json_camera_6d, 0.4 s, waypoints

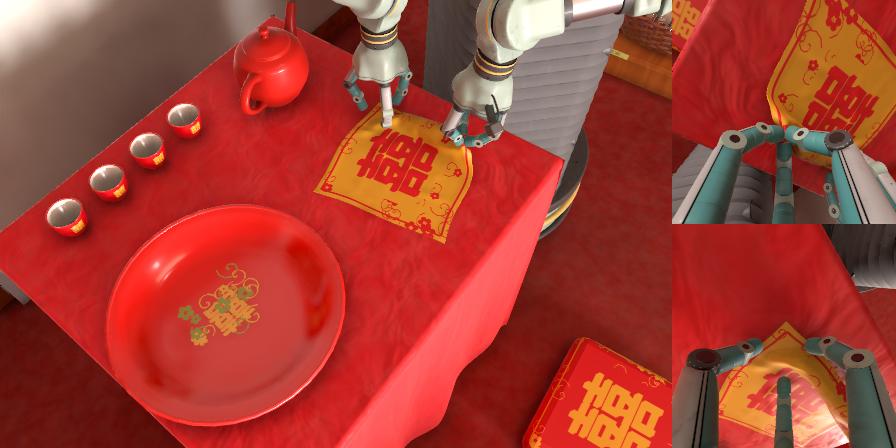R 83 -213 1098, 8 59 80, 93 25 -28, 55, tips 0 -36 146, 31 18 147, -30 18 146. L 213 -144 1006, -11 57 82, -85 37 -37, 1, tips 0 9 143, 7 -3 142, -7 -4 142. Camera 831, -7 -55 -83
{"right": {"position": [0.083, -0.213, 1.098], "rotation": [0.367, -0.768, 0.525, 0.926, 0.250, -0.282], "gripper": 0.055, "thumb": [0.000, -0.036, 0.146], "index": [0.031, 0.018, 0.147], "middle": [-0.030, 0.018, 0.146]}, "left": {"position": [0.213, -0.144, 1.006], "rotation": [0.512, 0.735, -0.445, -0.853, 0.371, -0.368], "gripper": 0.001, "thumb": [0.000, 0.009, 0.143], "index": [0.007, -0.003, 0.142], "middle": [-0.007, -0.004, 0.142]}}

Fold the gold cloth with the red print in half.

{"right": {"position": [0.083, -0.210, 1.101], "rotation": [0.367, -0.766, 0.528, 0.927, 0.253, -0.277], "gripper": 0.054, "thumb": [0.000, -0.036, 0.146], "index": [0.031, 0.018, 0.147], "middle": [-0.031, 0.018, 0.147]}, "left": {"position": [0.213, -0.144, 1.005], "rotation": [0.512, 0.735, -0.444, -0.853, 0.371, -0.368], "gripper": 0.021, "thumb": [0.000, -0.011, 0.129], "index": [-0.019, 0.011, 0.120], "middle": [0.020, 0.011, 0.119]}}
